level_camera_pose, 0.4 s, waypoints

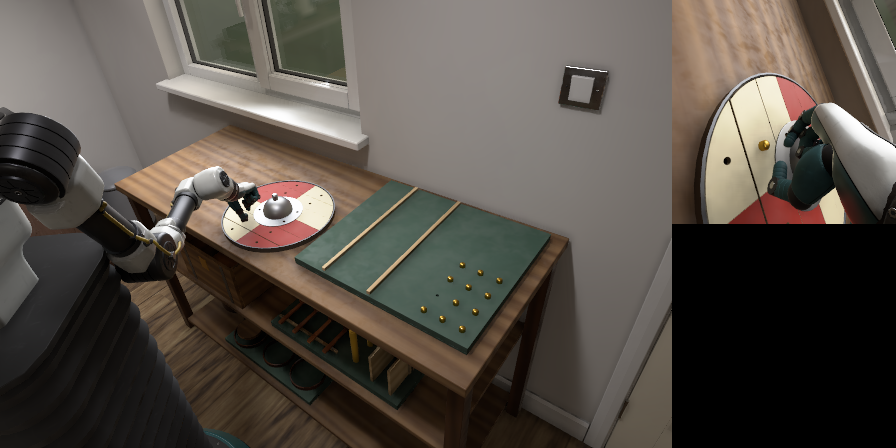R -341 775 1102, 24 97 5, 3 -6 100, 11, tips 18 29 107, 17 64 108, 6 44 69, -10 41 60, -22 40 55. Base. Camera 814, -6 60 79, 99 11 0
R415694525524597505503494600011t500500500i500500500m500500500r500500500l500500500 B500500500

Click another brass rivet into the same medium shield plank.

R432693510524597501517495599011t499500499m500499505r500499505l501498504
